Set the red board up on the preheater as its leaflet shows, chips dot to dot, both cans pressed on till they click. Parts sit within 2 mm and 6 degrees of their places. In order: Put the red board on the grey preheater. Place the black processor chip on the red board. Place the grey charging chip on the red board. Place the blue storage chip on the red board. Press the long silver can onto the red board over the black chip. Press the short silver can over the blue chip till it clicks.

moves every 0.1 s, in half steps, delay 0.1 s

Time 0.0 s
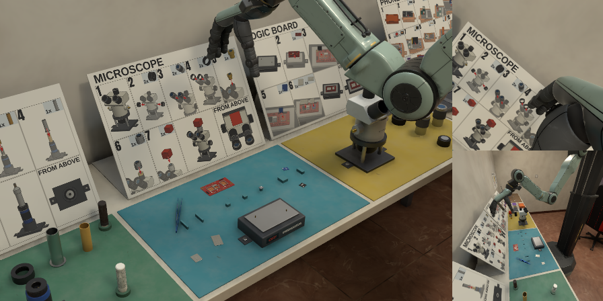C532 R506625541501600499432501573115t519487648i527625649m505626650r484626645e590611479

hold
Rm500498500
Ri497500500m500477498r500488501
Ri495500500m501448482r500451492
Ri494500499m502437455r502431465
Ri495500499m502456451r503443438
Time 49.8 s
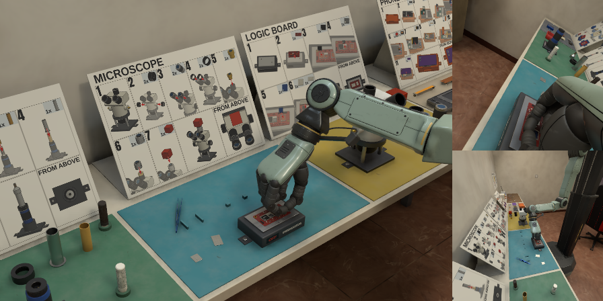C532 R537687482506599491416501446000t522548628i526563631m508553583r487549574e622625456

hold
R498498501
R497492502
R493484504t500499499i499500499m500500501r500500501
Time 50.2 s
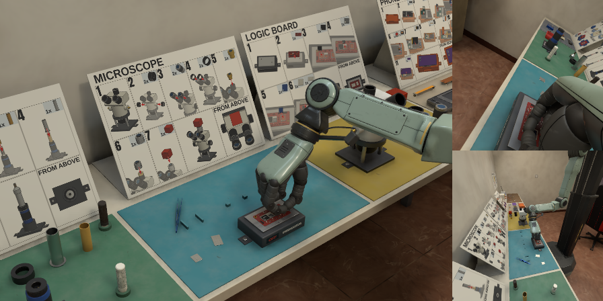C532 R536686482506599491416501446000t522548628i526563631m508552583r487549573e622625456

R488480507t500496500i499505500m500499504r500499504
R482480509t500493500i499509500m500500507r500499506
R479482511
R484488508
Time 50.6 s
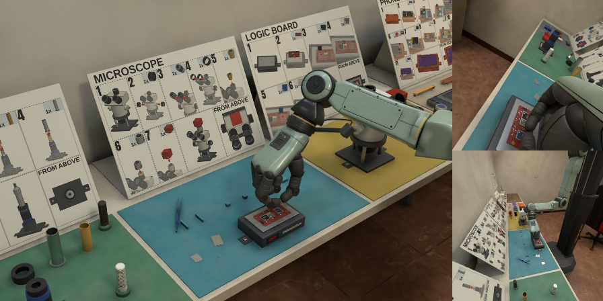C532 R533682484506599491416501446001t522542628i524571631m508552589r487548579e619624459

R493494504
hold
hold
hold
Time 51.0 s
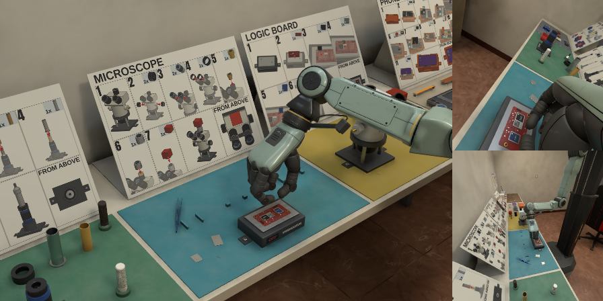C532 R532681485506599491416501446002t522541628i524572631m508552590r487548579e618624459

hold
R508504495t500503500i500498500
R517508489t500506500i500495500
R519512488
R517512489i500495500
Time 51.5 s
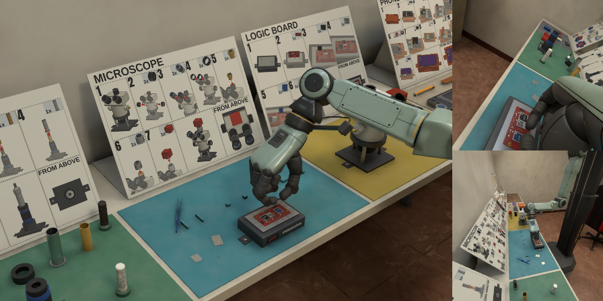C532 R534682484506599491416501446000t522545628i524569631m508552590r487548579e621625457

R515514490t500503500i501495500
R512516493
R507514496t500503501i500497500
R503510498t500500499i500498499m500500499
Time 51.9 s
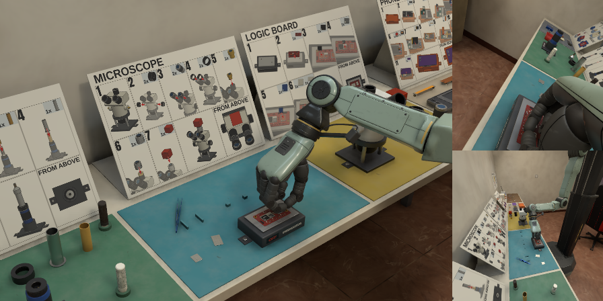C532 R537686482506599491415500447000t522548629i525564631m508552590r487548579e623625456

R502508499t501502499i501497498m500500497r500500497
R500506500i501496498m500500496r500500496
R497504502m500500496
R495504503m500500496r500501497
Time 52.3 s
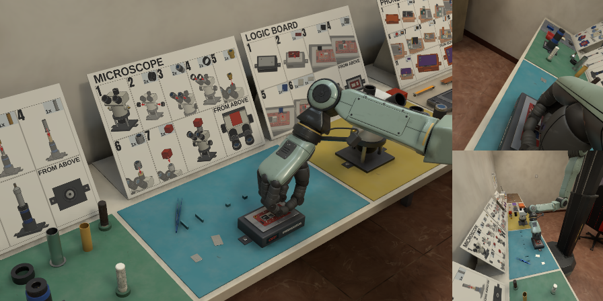C532 R537687482506599491416500446000t522548628i526563631m508553586r487548576e623625456

R496504505
R496504505
Rm500500499r500500499
R498502501
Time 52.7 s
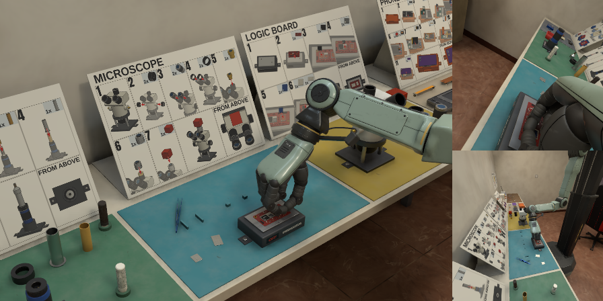C532 R537687482506599491416500446000t523548628i525563631m508553583r487549574e622625456

R498498501
R497494502i500498499
R492486505t500500499i500501499m500500502r500500501
R488478507t500496500i499506500m500500503r500499504
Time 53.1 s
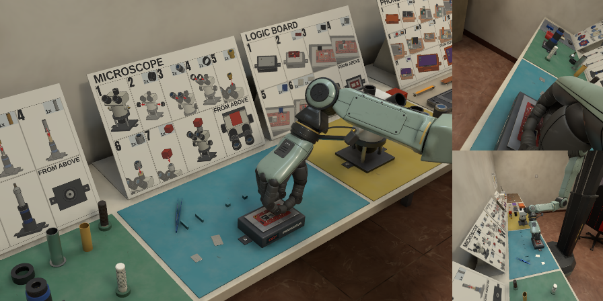C532 R536686482506599491416501447000t523548629i525563631m508553582r487549573e622625456

R482478509t500493500i499508500r500499506
R479482511i499507500m500500503
R484488508m500500503
R493494504
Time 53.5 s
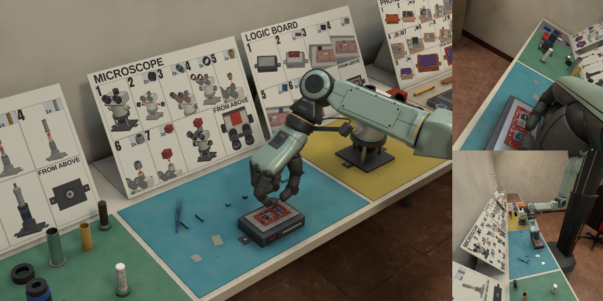C532 R532682485506599491416501446001t522541628i524571631m508552586r487548579e618624459

R498498501m500500502
Rm500500502
R500500500
hold
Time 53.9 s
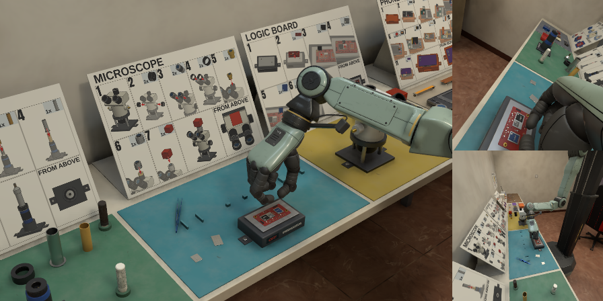C532 R532681485506599491416501446002t522541628i524572631m508552589r487548579e618624459

R502502499t500502500i500498500
R510504494t500505500i501495500
R517508489
R519510488t500504500i501495500
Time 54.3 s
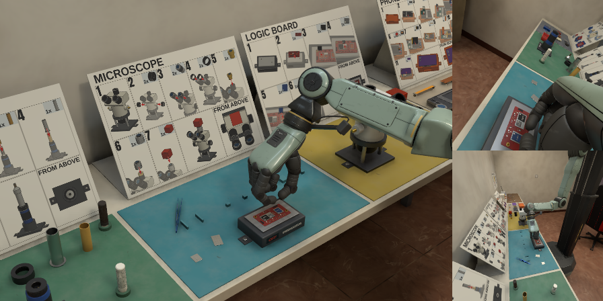C532 R533682484506599491416501446000t522545628i525568631m508552590r487548579e620624458

R517512489t500503500i500495500
R515514490t500503500i500495500
R514516492t500503500i500497500
R507512496t500500499
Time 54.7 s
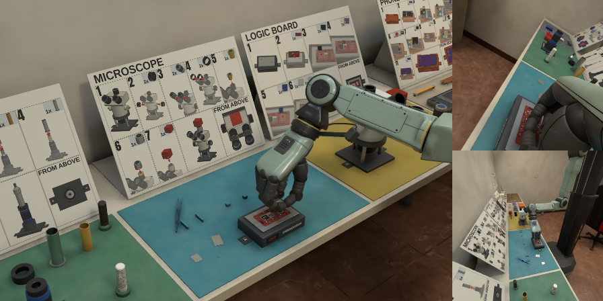C532 R537685482506599491415500447000t522547629i525564631m508552590r487548579e623625456

R502510499502500499500t500502499i500497499m500500498r500500498
R500508500m500500496r500500497
R500506500r500500496
R499504503i500498498m500500496
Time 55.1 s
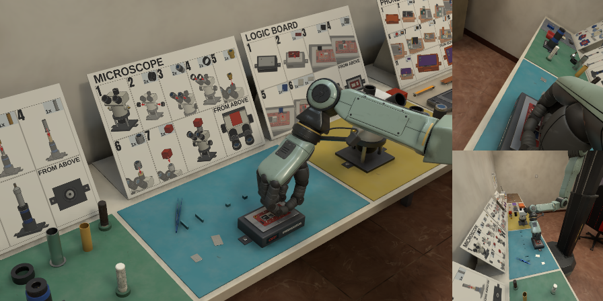C532 R537687482506599492415501447000t522547628i525563631m508553586r487548576e623625455

R498504504m500500497r500501498
R496504505r500501498
R496502505m500500499
hold
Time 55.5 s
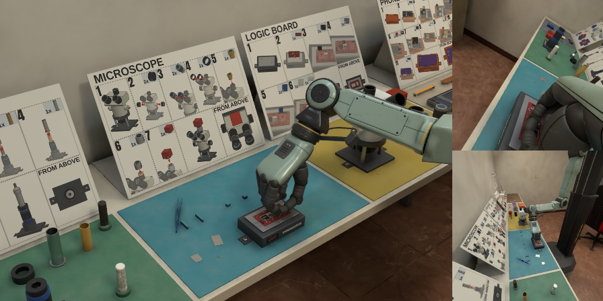C532 R537687482507599492416501447000t522548628i525563630m508553583r487549574e622625456

Rm500500499
R498498501
R497494502
R493486504t500499500i500501500m500500502r500500501
R487480506t500496500i499506500r500499504
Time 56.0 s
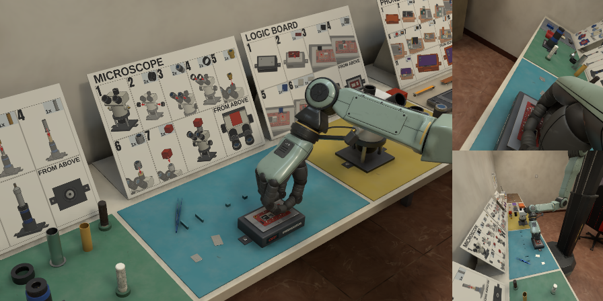C532 R536686483507599492415501447000t522548628i525563630m508553582r487549573e622625457

R480478510t500494500i499509500m499500503r500499506
R479480511t500494500m499500503
R484486508
Rm500500503
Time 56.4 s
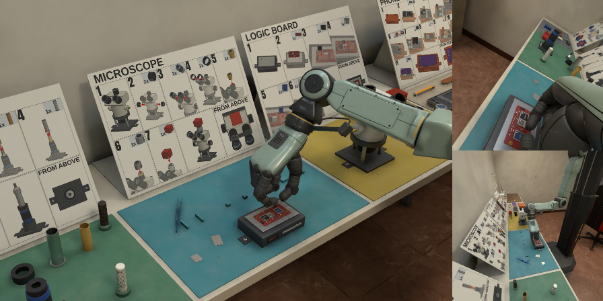C532 R533682485506599492415501447001t522542628i524571631m508553586r487548579e619624459

hold
R500500500m500500502
hold
hold
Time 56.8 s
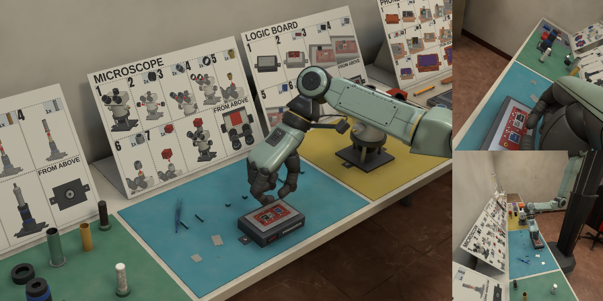C532 R532681485507599492415501447003t522540628i524572631m508552589r487548579e618624459

R508504495t500504500i500496500
R518508491t500505500i500495500
R521512489i501495500
R517512489t500503500i501495500
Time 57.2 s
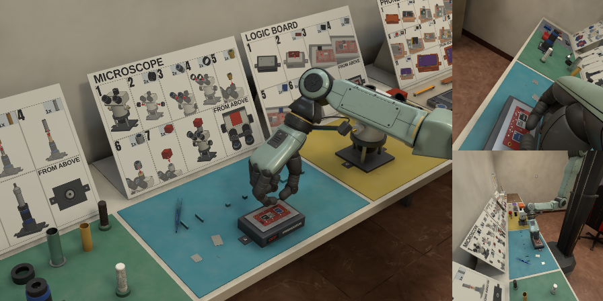C532 R534682484506599492415501447000t522544628i524569631m508552589r487548579e621625457

R514514489t500503500i501495500
R514516492t500503500i500496500
R507512496t500504500
R502508499t500499500i500499499
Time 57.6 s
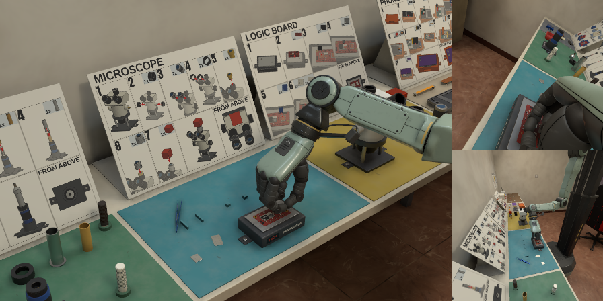C532 R537685482506599492415501447000t522547629i525564631m508552589r487548579e623625456

R500506500t501501499i501496498m500500499r500500499
R500506500t501502499m500500496r500500497
R498504501r500500496
R498502504i500498499m500500496
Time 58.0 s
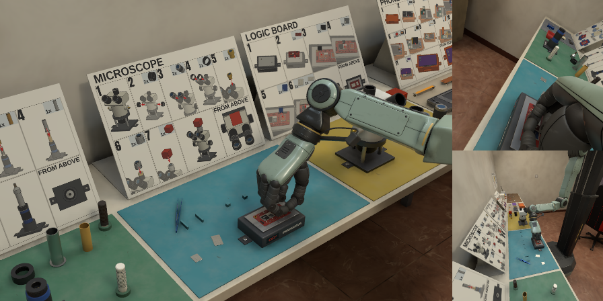C532 R537687482506599492415501447000t522547628i526562631m508553586r487548577e623625456

R496502505m500500497r500501497
R496502505
hold
Rm500500499
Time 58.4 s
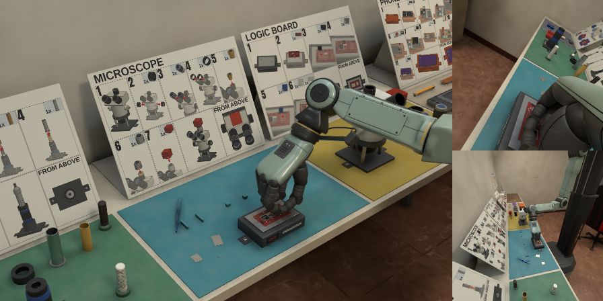C532 R536687482507599492415501447000t523548628i525562631m508553583r487549574e622625456

R498498501
R498492501
R493484504t500500499i500501499m500500502r500500501
R488480507t500496500i499506500r500499504
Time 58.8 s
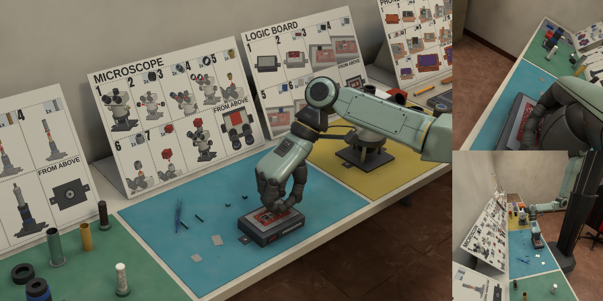C532 R536686483507599492415501447000t522547629i525562631m508553582r487549574e622625456

R482480509t500494500i499509500m500500503r500499506
R479482511m500500503
R484488508t500497500
R492494503m500500503
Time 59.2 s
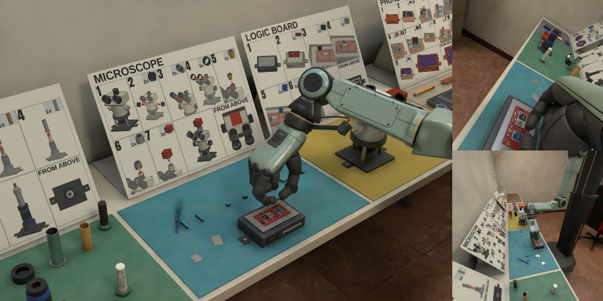C532 R532681485507599492415501447001t522541628i524572631m508553587r487548580e618624459

hold
Rm500500502
hold
Rm500500501
R497498499t500498500i500502500
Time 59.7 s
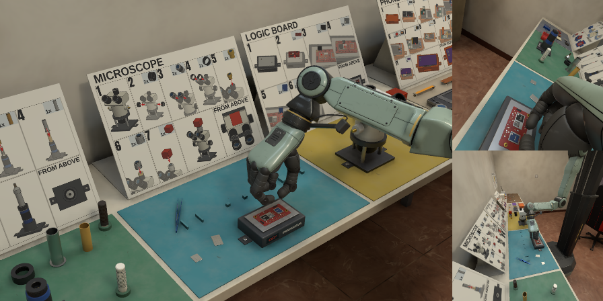C532 R532681485507599492415501447002t522541628i524572631m508552589r487548580e618624459

R476492489500506500500t500496500i499504500
R452486476500514500500
R427496463500522500500
R410512455500528500500
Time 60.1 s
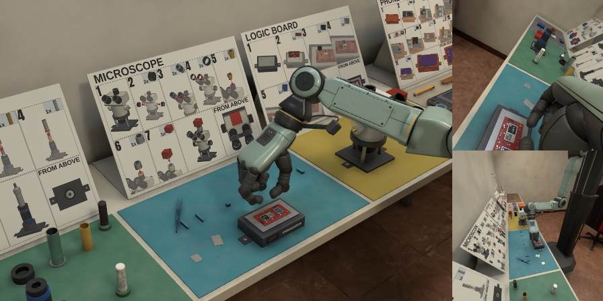C532 R522680480506599491411502455008t522537628i523576631m508552590r487548580e615623459

R408522451499528503500
R415522454499528503500
R434526463499522503500
R455526476502514503500
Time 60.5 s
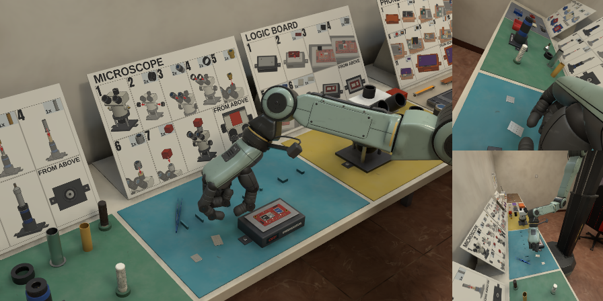C532 R503685470505599490404502473008t522537628i523576631m508552590r487548580e606622458

R478520488501508502500
R491508496
hold
hold
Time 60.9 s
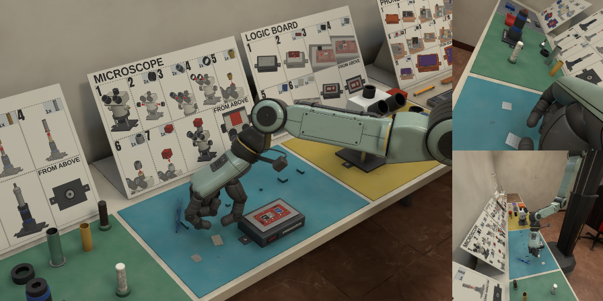C532 R500687469504599490403502477008t522537628i523576631m508552590r487548580e605621458

hold
R501514497
R501528497501500502500
R502530496
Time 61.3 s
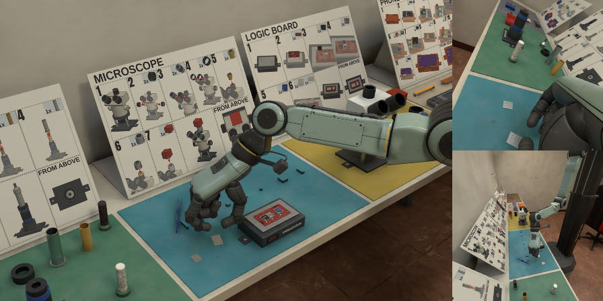C532 R500690469503599490403501477008t522537628i523576631m508552590r487548580e605621458

R502526496
R502520499
R500514500
R500512500
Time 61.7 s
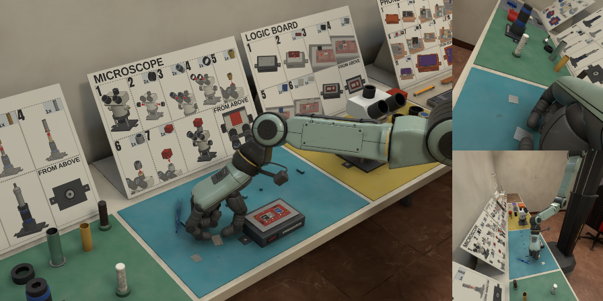C532 R500695468503599490403501477008t522537628i523576631m508552590r487548580e605621458

R500510500
R500506500
hold
Rt500502500i500498500
Rt500505500i501495500
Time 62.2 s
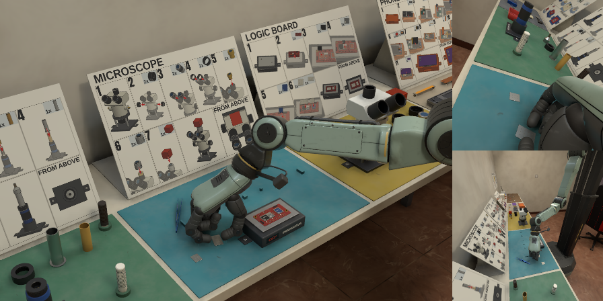C532 R500696468503600491403501477008t522537628i524576630m508552590r487548580e604621458

hold
Ri501495500
Rt500499499i500499499
Rt500501498i500498498m500500497r500500497
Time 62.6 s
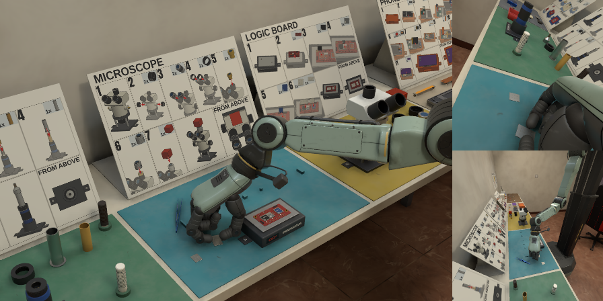C532 R500696468503600491403501477004t522540629i524573631m508552590r487548580e604621458

Rt500501499m500499496r500500496
Rt500502499i500497499m500500496
R501498502m500500496r500500496
R501492502m500500496
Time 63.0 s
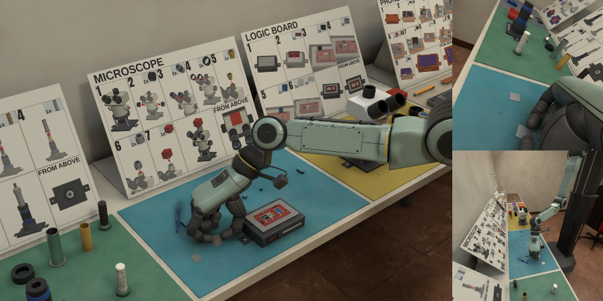C532 R500696468503600491403501477004t522539628i524573630m508552585r487548576e604621458

R500486500m500500496r500501497
R500482500
R500478500
R500476500m500501499r500501499
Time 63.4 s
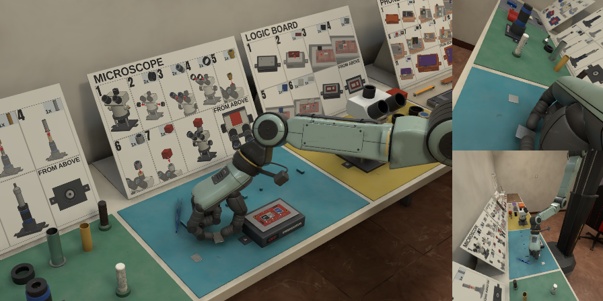C532 R500693468503600491403501477004t522539628i524572630m508552581r487549572e605621458

R498484501
hold
hold
hold
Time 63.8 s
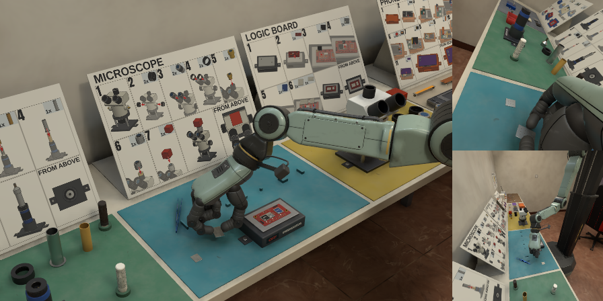C532 R500691468503600491403501477005t522539628i524572630m508553580r487550572e605621458

R508486502498512501500
R518474506498526501500
R530474510500540500500
R536478513502550499500
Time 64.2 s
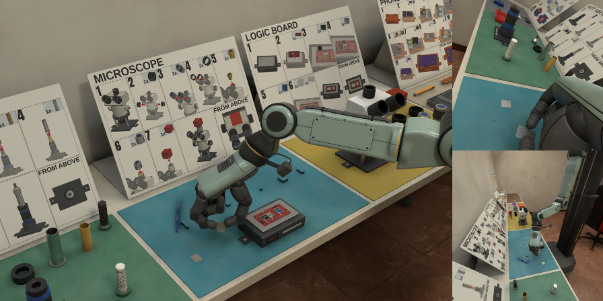C532 R503686469501599489400500495005t522539628i524572630m508553580r487550572e613624455

R542480514500554500500
R542482514500556500500
R543488516502556499500
R545492515502556499500
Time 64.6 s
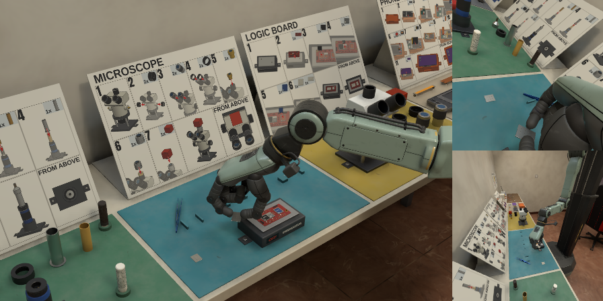C532 R512682472497599490407500537005t522539628i524572630m508553580r487550572e626626449

R545496515500554500500
R545500515500554500500
R543502513501554497500
R539508513501548497500
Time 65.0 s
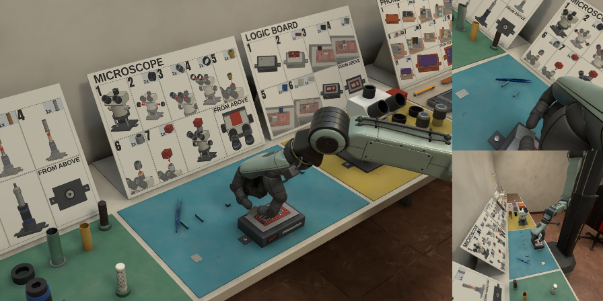C532 R521682475493599492430501571005t522539628i524572630m508553580r487550572e635626447

R531514511502538499500
R519518507502524499500
R512518504501512497500
R506514501
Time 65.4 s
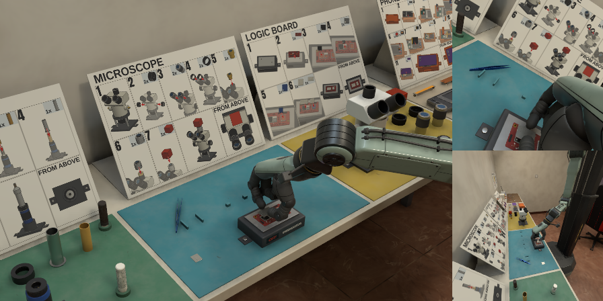C532 R525685477491599494446501584005t522539628i524572630m508553580r487550572e636626447

R503508501
R500504500500500500500
hold
hold
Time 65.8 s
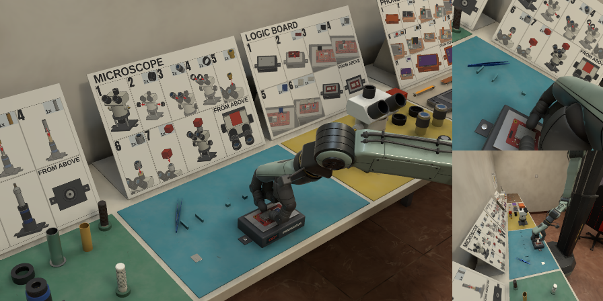C532 R525686477492599494446501584005t522539628i524572630m508553580r487550572e636626447

R500502500
hold
R501504502
hold
hold
